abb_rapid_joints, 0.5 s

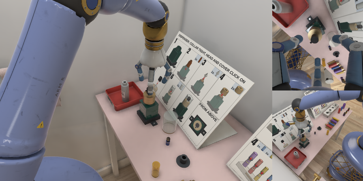R joints -38 36 1 82 -1 62 99, 474 330 188, 0 0 -100, 51 -86 0, 80, tips 0 -48 147, 41 24 147, -41 24 147. Torso joints 505. Base. Camera 223 -201 641, 26 72 -64, 94 -34 -1
MoveAbsJ [-37.7,35.7,1.2,82.1,-0.7,62.1,98.6], vmax, fine, tool0;
g_MoveTo 79.6;
Set_thumb [0.0,-47.9,146.6];
Set_index [41.4,23.7,146.6];
Set_middle [-41.3,23.9,146.7];
Set_torso [504.9];
Set_base [0.0,0.0,0.0];

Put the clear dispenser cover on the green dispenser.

MoveAbsJ [-35.1,36.1,-7.8,84.5,5.3,59.6,131.2], vmax, fine, tool0;
g_MoveTo 80.1;
Set_index [41.8,24.1,146.6];
Set_middle [-41.6,24.2,146.7];
Set_base [0.1,0.1,0.0];
